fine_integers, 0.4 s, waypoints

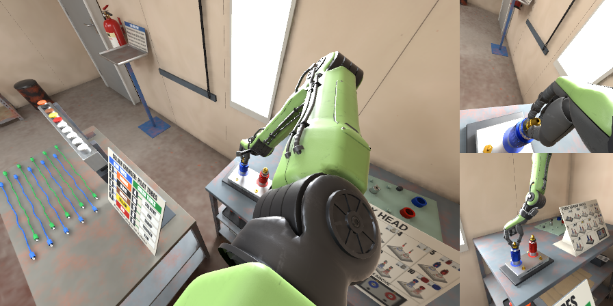R 364 -511 987, 3 5 -100, 75 -66 -1, 10, tips 13 31 124, 24 56 125, 3 57 125, -10 43 55. Base. Head -52 50. Camera 99 -61 1640, 39 -51 -77, -79 -61 0
36362,-51067,98660,-28322,-12911,-759,1022,1307,3133,12354,2355,5570,12492,282,5740,12476,-999,4345,5550,0,0,0,-9089,8729

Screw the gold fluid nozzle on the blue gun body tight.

36291,-51154,98652,-28371,-12770,-748,0,2121,6515,10754,2015,3868,11686,512,4040,11520,-998,4354,5553,-4,0,-6,-9086,8731
